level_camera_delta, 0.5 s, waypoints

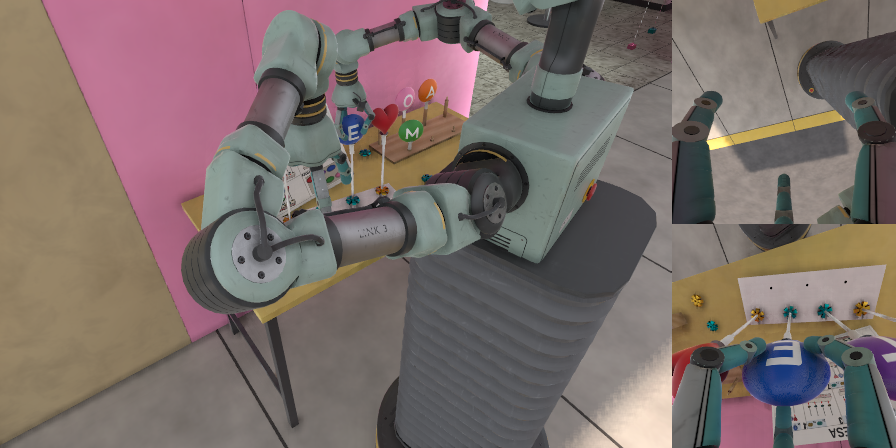R 20 664 1156, 7 100 1, -98 7 16, 52, tips 0 -32 146, 29 17 147, -32 18 147. L -55 444 556, 0 100 0, 65 1 76, 142, tips 0 82 147, 71 -41 147, -71 -41 147. Base. Camera 988, -3 66 75, 100 4 0

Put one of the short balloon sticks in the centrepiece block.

R500500500500500500520t500488501i509505500m494504500 L500500500500500500500 B500500500
